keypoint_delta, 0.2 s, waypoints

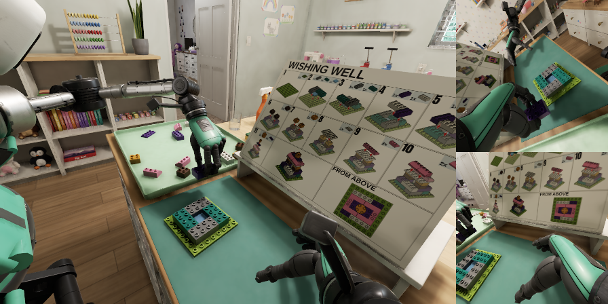R 109 329 233, -49 72 50, 72 0 70, 96, tips 15 -12 123, 21 106 124, 4 106 125, -13 107 122, -28 104 102. L -54 312 474, 0 100 0, -63 0 77, 26, tips 15 -26 124, 24 -67 125, 6 -67 125, -10 -43 56, -22 -41 51. Camera 393, 2 48 88, 100 -4 0

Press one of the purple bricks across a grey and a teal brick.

R500500500 L512499455510501486494500511t501478493i499512497m500511496r500500500l500500500
